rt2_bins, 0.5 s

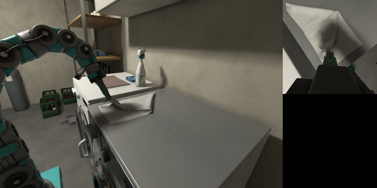R 430 36 904, 33 -29 -90, -65 -76 0, 2. Camera 233 -537 1155, 53 77 -37, 83 -56 2

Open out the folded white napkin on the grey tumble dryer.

0 198 125 184 95 89 145 254
